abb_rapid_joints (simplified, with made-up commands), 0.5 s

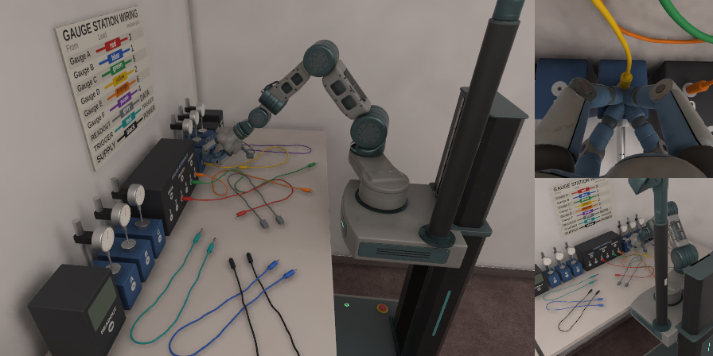R joints 76 -64 33 111 -13 -14 -58, 664 -210 925, 77 5 -63, 40 73 55, 2, tips 0 -11 155, 9 0 154, 0 9 154, -8 0 154. Torso joints 589. Base. Camera 286 956 1566, 11 -85 -52, -99 -13 0
MoveAbsJ [76.2,-63.8,33.3,111.0,-13.0,-13.5,-58.4], v10, fine, tool0;
g_MoveTo 1.7;
Set_thumb [0.0,-11.3,154.9];
Set_index [9.2,0.0,154.3];
Set_middle [0.0,9.4,154.1];
Set_ring [-8.4,0.0,154.2];
Set_torso [588.5];
Set_base [0.0,0.0,0.0];

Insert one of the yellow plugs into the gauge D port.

MoveAbsJ [75.9,-63.6,33.8,110.4,-13.0,-13.8,-58.3], v10, fine, tool0;
g_MoveTo 16.9;
Set_thumb [0.0,-20.1,157.6];
Set_index [20.2,0.0,157.8];
Set_middle [0.0,19.8,157.4];
Set_ring [-19.6,0.0,157.7];
